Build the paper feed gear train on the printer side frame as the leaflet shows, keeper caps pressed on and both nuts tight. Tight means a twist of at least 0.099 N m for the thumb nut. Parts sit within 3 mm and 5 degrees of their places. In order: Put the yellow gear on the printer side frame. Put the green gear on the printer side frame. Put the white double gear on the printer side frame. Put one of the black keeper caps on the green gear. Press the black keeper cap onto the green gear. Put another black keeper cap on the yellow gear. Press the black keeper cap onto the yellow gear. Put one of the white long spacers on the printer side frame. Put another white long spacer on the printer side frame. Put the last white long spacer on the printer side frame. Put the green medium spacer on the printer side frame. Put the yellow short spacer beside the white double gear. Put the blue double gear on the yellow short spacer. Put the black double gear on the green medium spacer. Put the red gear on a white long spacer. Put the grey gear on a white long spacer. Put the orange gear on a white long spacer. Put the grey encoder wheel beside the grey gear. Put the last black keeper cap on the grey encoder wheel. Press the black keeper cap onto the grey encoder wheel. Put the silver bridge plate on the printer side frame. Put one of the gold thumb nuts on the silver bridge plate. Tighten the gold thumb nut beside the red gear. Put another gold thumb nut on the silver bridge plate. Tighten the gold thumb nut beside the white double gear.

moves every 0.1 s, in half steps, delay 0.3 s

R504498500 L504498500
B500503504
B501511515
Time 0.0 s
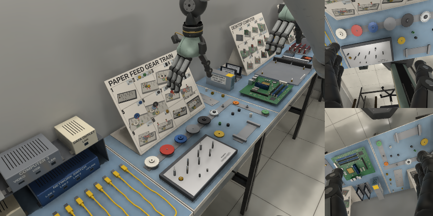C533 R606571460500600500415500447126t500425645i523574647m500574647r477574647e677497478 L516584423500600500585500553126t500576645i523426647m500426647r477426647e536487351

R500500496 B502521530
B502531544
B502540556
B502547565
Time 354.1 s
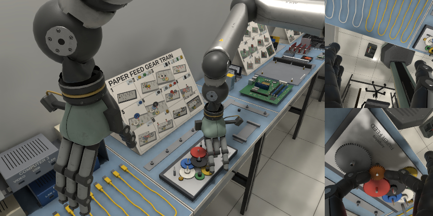C533 R531640396500600497515497401020t500478629i523583643m500516631r477585642e564536455 L469573319500600500549500587126t500576645i523426647m500426647r477426647e520475265

hold
hold
R502500500
hold
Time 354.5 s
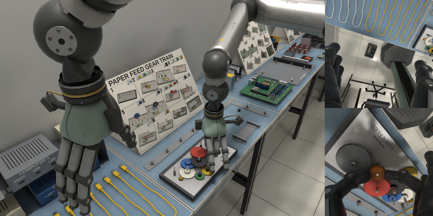C533 R531639397500600497515497401020t500478629i523583643m500516630r477585642e564536456 L469573319500600500549500587126t500576645i523426647m500426647r477426647e520475265

R500502500
hold
R502502500
R502502500
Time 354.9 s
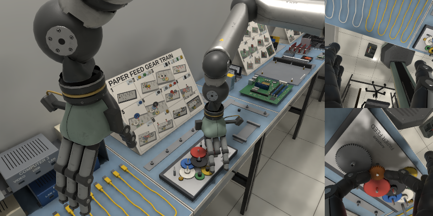C533 R531640397500600497515497401020t500478629i523583643m500516630r477585642e564536455 L469573319500600500549500587126t500576645i523426647m500426647r477426647e520475265

hold
hold
hold
Rt500502500m500497499
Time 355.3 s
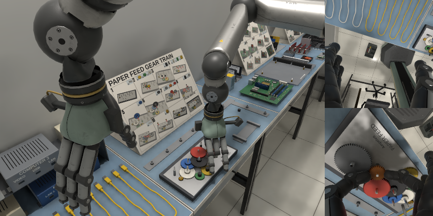C533 R531640396500600497515497401020t500478629i523583643m500516630r477585642e564537455 L469573319500600500549500587126t500576645i523426647m500426647r477426647e520475265

Rt500501500m500499500
Rt500499500m500501500
hold
Rt500498500m500502500
Rt500496500i500507496m500506500r500506496
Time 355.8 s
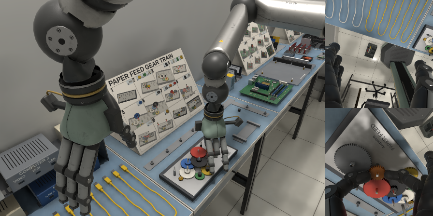C533 R531640396500600497515497401020t500478629i523583643m500516631r477585642e564537455 L469573319500600500549500587126t500576645i523426647m500426647r477426647e520475265

Rt500497500i500513492m500506500r500511493
Rt500499500i500515490r500514490
Ri500512491
Ri500508493r500507494
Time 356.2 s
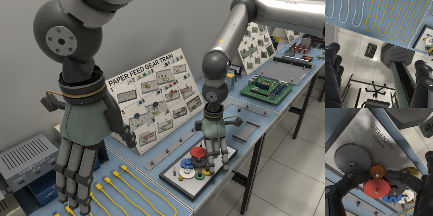C533 R531640396500600497515497401027t500475629i523588640m500520631r477590639e564537455 L469573319500600500549500587126t500576645i523426647m500426647r477426647e520475265

R502496500i500505496r500504496
R502492502r500503497
R502486502i500502499
R502478500
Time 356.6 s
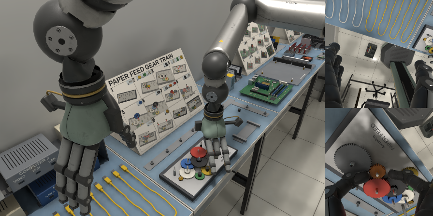C533 R531640396500600497515497401029t500475629i523600631m500522631r477600632e564537455 L469573319500600500549500587126t500576645i523426647m500426647r477426647e520475265

R502470506
R505468518
R510472533
R515482549
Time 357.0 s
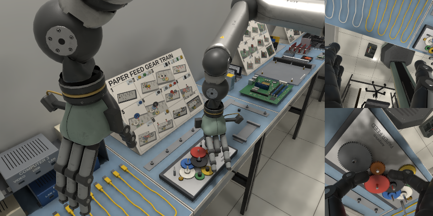C533 R531636397500600497515497401029t500475629i523602629m500522631r477602629e565534456 L469573319500600500549500587126t500576645i523426647m500426647r477426647e520475265

R518490561
R518496567
R518498569e550492535
R516498571
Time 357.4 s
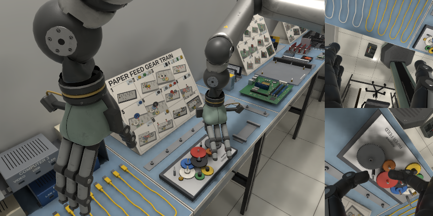C533 R533632405500600497515497401029t500475629i523602630m500522631r477602629e570531461 L469573319500600500549500587126t500576645i523426647m500426647r477426647e520475265

R518496571
R520498571
R523500573500498500500
R521500573500496500500
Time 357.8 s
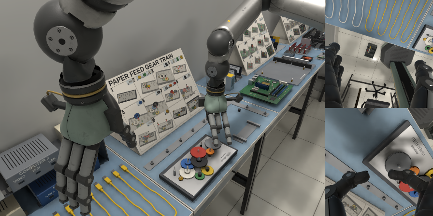C533 R536632420500600497515497401029t500475629i523602630m500522631r477602629e582530469 L469573319500600500549500587126t500576645i523426647m500426647r477426647e521476265

R521498573e547494519
R521498573502498500500
R518496571502496500500
R518498571
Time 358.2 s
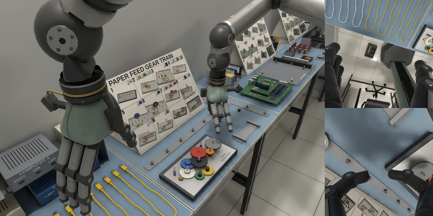C533 R540632436500600497517497402029t500475629i523602630m500522631r477602629e594530475 L469573319500600500549500587126t500576645i523426647m500426647r477426647e521476265

R516498571500498500500
R516504569500498500500
R516510563
R515518555500498500500
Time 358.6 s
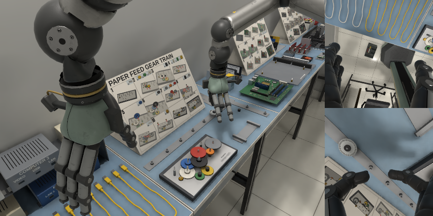C533 R544631453500600497519497402029t500475629i523602630m500522631r477602629e607530480 L469573319500600500549500587126t500576645i523426647m500426647r477426647e520475265

R513528543
R508536528
R503538514e490510499
R502534506
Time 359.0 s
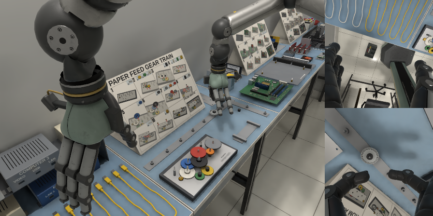C533 R547635465501600496521496402029t500475629i523602630m500522631r477602629e612532481 L469573319500600500549500587126t500576645i523426647m500426647r477426647e520475265

R502522502
R502514500
R502508500
hold
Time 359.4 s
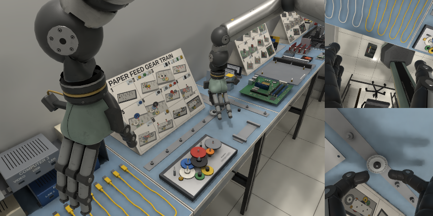C533 R548642468501600497521496402029t500475629i523602630m500522631r477602629e611534481 L469573319500600500549500587126t500576645i523426647m500426647r477426647e521476265

hold
hold
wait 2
R502498498
hold
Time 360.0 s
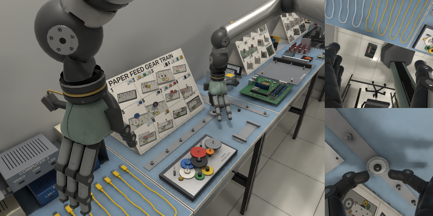C533 R548644468500600497521497402029t500475629i523602630m500522631r477602629e611536481 L469573319500600500549500587126t500576645i523426647m500426647r477426647e521476265

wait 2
R500498498
R500500498
R500504498
R502508500
R502510500
R502510498
R500510498
R500508500
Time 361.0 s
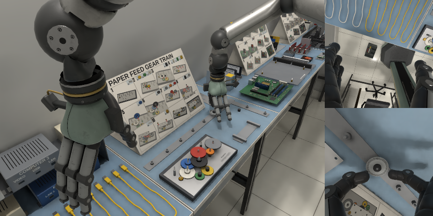C533 R548645468500600497521497402029t500475629i523602630m500522631r477602629e610536481 L469573319500600500549500587126t500576645i523426647m500426647r477426647e521476265

R500506500
R500504500
R502502498
R502502498
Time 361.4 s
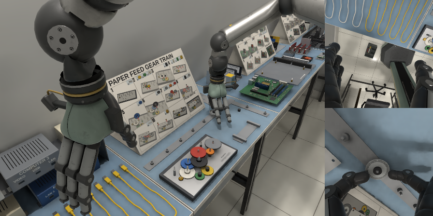C533 R547648468500600497521497402029t500475629i523602630m500522631r477602629e610537481 L469573319500600500549500587126t500576645i523426647m500426647r477426647e521476265

hold
R502500500
R502500500
hold
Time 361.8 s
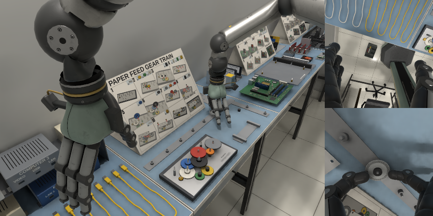C533 R547649468500600497521497402029t500475629i523602630m500522631r477602629e609538481 L469573319500600500549500587126t500576645i523426647m500426647r477426647e521476265

R502500498
R502500498
hold
hold
Rt500502500m500498500
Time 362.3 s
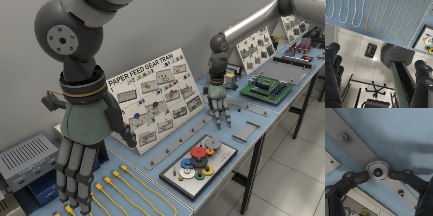C533 R547649468500600497521497402029t500475629i523602630m500522631r477602629e609538481 L469573319500600500549500587126t500576645i523426647m500426647r477426647e521476265

R502500500t500505500m500495500
hold
Rt500504500m500495500
Rt500503500m500495500
Rt500503500m500495500
Rt500503500m500495500
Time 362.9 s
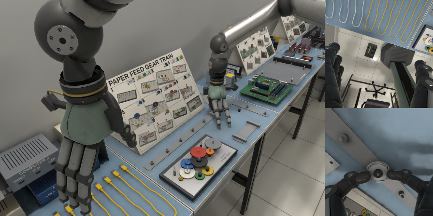C533 R547649468500600497521497402022t500479629i523602630m500518631r477602629e609538481 L469573319500600500549500587126t500576645i523426647m500426647r477426647e521476265

Rt500504500m500495500
R502500498t500504500m500495500
Rt500504500m500495500
Rt500500499m500498499
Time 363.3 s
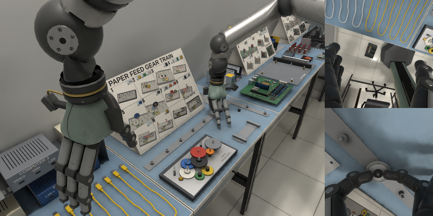C533 R547649468500600497521497402014t500482629i523602630m500514631r477602629e609538481 L469573319500600500549500587126t500576645i523426647m500426647r477426647e521476265

Rt500502498i500498501m500495497r500496503
Ri500495504m500494496r500494505
Rt500504498i500493506m500494497r500494505
Ri500495504r500494505
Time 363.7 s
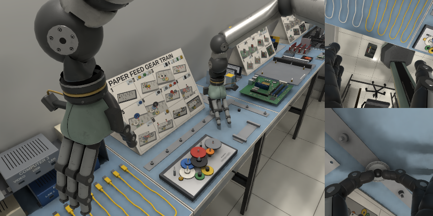C533 R547649468500600497521497402010t500484630i523602630m500512632r477602629e609538481 L469573319500600500549500587126t500576645i523426647m500426647r477426647e521476265

Ri500497502r500494505
Rr500493505
Ri500498501r500493504
R502498500i500497502r500495503
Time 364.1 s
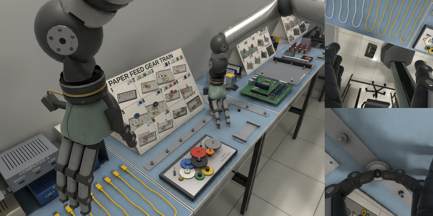C533 R547649468500600497521497402010t500483629i523594637m500511630r477596634e609538481 L469573319500600500549500587126t500576645i523426647m500426647r477426647e521476266

R502496500i500496503r500495503
R502492500i500495503r500494503
R500488498i500498501
R500486498
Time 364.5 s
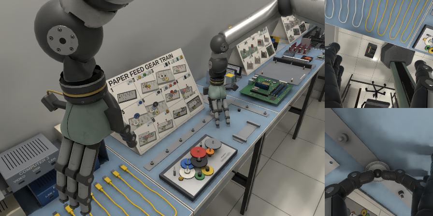C533 R547649468500600497521497402010t500484629i523590639m500511631r477588640e609538481 L469573319500600500549500587126t500576645i523426647m500426647r477426647e521476265

R502484500i500499500
R502482500i500497501
R500482498
R500484498i500496502
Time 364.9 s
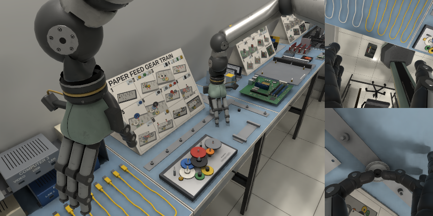C533 R547648468500600497521497402010t500484629i523587641m500511631r477582643e610537481 L469573319500600500549500587126t500576645i523426647m500426647r477426647e521476265

R502486498
R502488498
R500490498
R500494500
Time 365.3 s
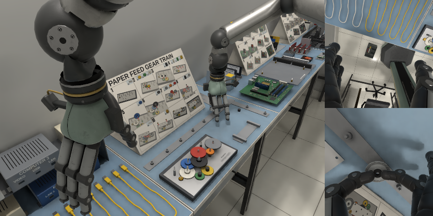C533 R547644468500600497521497402010t500484629i523584642m500511631r477582643e611536481 L469573319500600500549500587126t500576645i523426647m500426647r477426647e521476265

hold
hold
R502498498
R502494496
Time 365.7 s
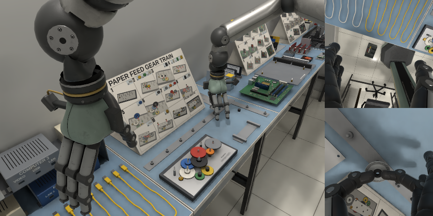C533 R547642468500600497521497402010t500484629i523582643m500511631r477582643e611535481 L469573319500600500549500587126t500576645i523426647m500426647r477426647e521476265

R502488496
R500482494
R499476490
R501468480
R500466472
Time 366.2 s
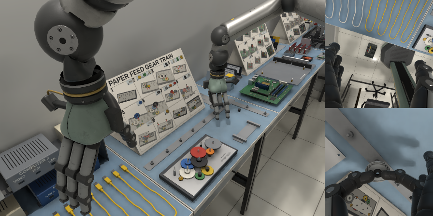C533 R547641468500600497521497402010t500484629i523582643m500511631r477582643e611535481 L469573319500600500549500587126t500576645i523426647m500426647r477426647e521476265

R496470462502498500500e484480495
R491478450
R488486441
R488494435
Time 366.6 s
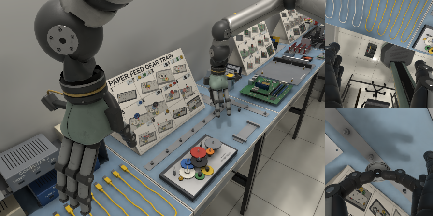C533 R547635463500600497521497402010t500484629i523582643m500511631r477582643e612533481 L469573319500600500549500587126t500576645i523426647m500426647r477426647e521476265

R488496429500498498500
R487496425
R487498425500498500500
R487498425e447494479
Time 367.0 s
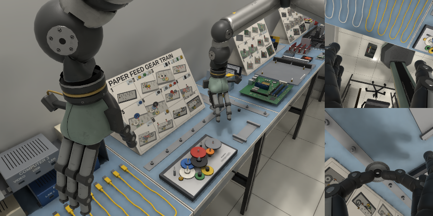C533 R543632448501600498522498402010t500484629i523582643m500511631r477582643e603530479 L469573319500600500549500587126t500576645i523426647m500426647r477426647e520475265

R487498425500498500500
R488500429
R490500431500498500500
R492500432
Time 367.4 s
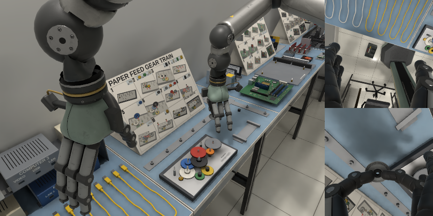C533 R541632434501600498523498403010t500484629i523582643m500511631r477582643e595530476 L469573319500600500549500587126t500576645i523426647m500426647r477426647e520475265

R492500436
R490502440
R491506448
R491508456e462502472
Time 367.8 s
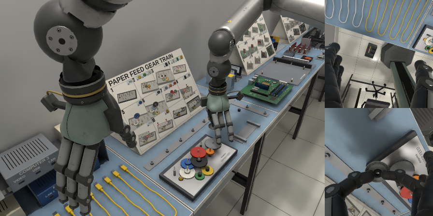C533 R538633419501600499524498403010t500484629i523582643m500511631r477582643e583530470 L469573319500600500549500587126t500576645i523426647m500426647r477426647e520475265

R496512470e473504478
R499516480
R501514490
R500508496
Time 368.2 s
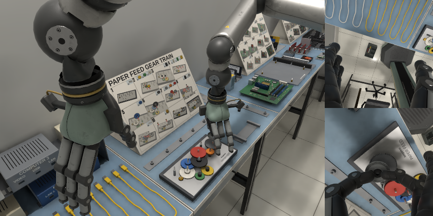C533 R535634409501600499524498403010t500484629i523582643m500511631r477582643e574531464 L469573319500600500549500587126t500576645i523426647m500426647r477426647e520475265

R502504500500498500500
R502500500
R502498500500500500500
hold
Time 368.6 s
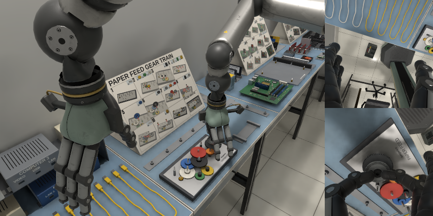C533 R535637407502600498525498403010t500484629i523582643m500511631r477582643e571533462 L469573319500600500549500587126t500576645i523426647m500426647r477426647e520475265

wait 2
R502500500
hold
R502502500
hold
R502502500
hold
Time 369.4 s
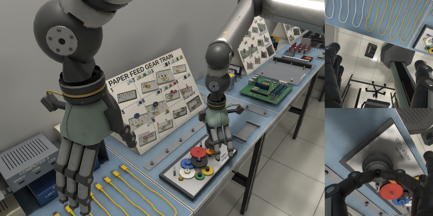C533 R535637407502600498525498403010t500484629i523582643m500511631r477582643e571533462 L469573319500600500549500587126t500576645i523426647m500426647r477426647e520475265

R502502498
hold
R502502500
R502504500
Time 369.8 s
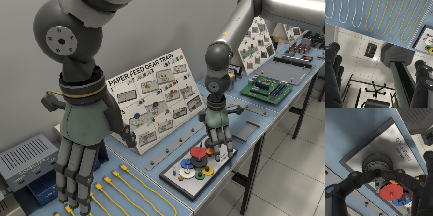C533 R535638407502600498525498403010t500484629i523582643m500511631r477582643e571534462 L469573319500600500549500587126t500576645i523426647m500426647r477426647e520475265

R502504500
R502504500
R502504500
hold
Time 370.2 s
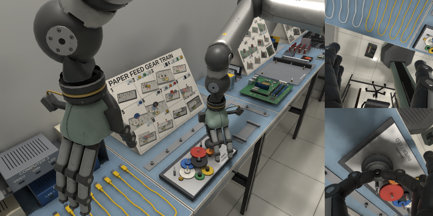C533 R535639406502600498525498403009t500484629i523582643m500511631r477582643e571534462 L469573319500600500549500587126t500576645i523426647m500426647r477426647e520475265

R502502500
hold
Rt500503499m500493496
hold
